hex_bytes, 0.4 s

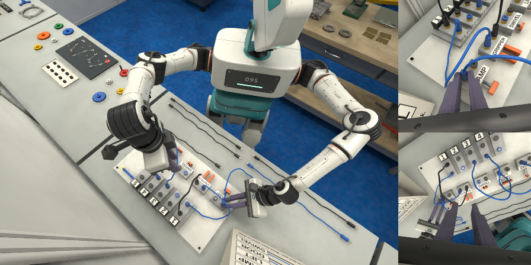R -72 560 213, 21 98 5, -26 0 97, 28. L 112 847 149, -65 76 0, 1 1 100, 14. Base. Camera 1767, 0 87 49, 100 0 0

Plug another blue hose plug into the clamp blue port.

800800800800800800C7A7D77FF831800800800FF0800800800
